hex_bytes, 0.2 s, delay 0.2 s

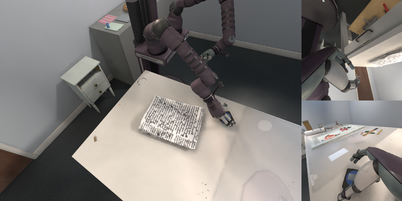R 351 796 422, 70 71 1, 2 0 -100, 103, tips 15 -17 140, 24 101 141, 7 101 140, -9 32 70, -22 32 63. L 241 741 809, -76 -23 -61, 40 -90 -15, 16, tips 15 -19 139, 15 -65 141, 6 -35 80, -9 -32 70, -22 -32 62. Camera 1754, -11 81 57, 99 13 0

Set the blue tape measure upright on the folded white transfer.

78481387381B8067E91A3800800800800800800800800800800800800800800800800800800800800800DBB800800800800800800800800800800800800800800800
